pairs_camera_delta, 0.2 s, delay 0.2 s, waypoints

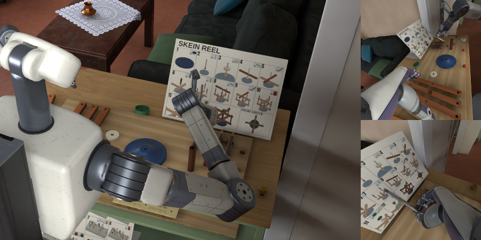R 62 -13 1681, -30 15 94, 94 21 26, 5, tips 15 36 124, 24 56 126, 6 56 125, -10 42 56, -22 42 51. L -415 -105 1657, 11 92 37, -88 27 -40, 96, tips 15 12 123, 21 -106 124, 4 -106 125, -13 -107 122, -28 -104 102. Base. Camera 1928, 6 -77 -64

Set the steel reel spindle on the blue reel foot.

R: position x=-67 y=-21 z=-7 rotation rx=+17.0 ry=-5.1 rz=-4.4 grip=-5 thumb thumb_x=+2 thumb_y=+10 thumb_z=-3 index index_x=-1 index_y=-6 index_z=-2 middle middle_x=+0 middle_y=-5 middle_z=-2 ring ring_x=+1 ring_y=-1 ring_z=+1 little little_x=+0 little_y=+0 little_z=+0 | L: position x=+1 y=+0 z=+0 | base forward=+0 left=+1 turn_left=+0.0
